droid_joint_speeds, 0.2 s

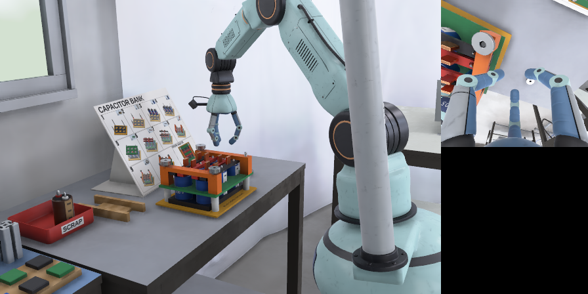R joints 30 31 84 5 58 64, 475 -276 134, 0 1 -100, -12 -99 -1, 42, tips 0 -29 146, 25 14 146, -25 15 146. Torso joints 270. Base. Camera -218 948 493, 48 -84 -26, -87 -49 -2

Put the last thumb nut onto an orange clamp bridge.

[0.21, 0.15, 0.11, 0.05, -0.25, -2.37, 0.71, 0.000, 0.000, 0.000, 0.000, 0.000, 0.000, 0.000, 0.000, 0.000, 0.000, 0.000, 0.000, 0.00]
